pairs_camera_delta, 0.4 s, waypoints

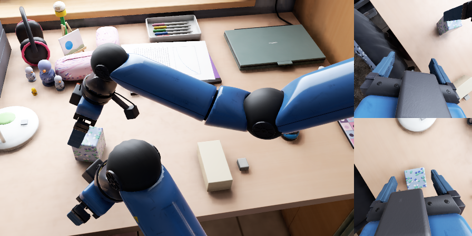R -229 19 859, -44 58 69, 13 -72 68, 93. L -155 150 678, -43 37 82, 58 -59 57, 94. Camera 1512, 2 -68 -73

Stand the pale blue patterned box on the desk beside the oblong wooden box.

R: position x=-1 y=+46 z=+54 rotation rx=+0.2 ry=+0.0 rz=+0.0 | L: position x=+1 y=+0 z=+0
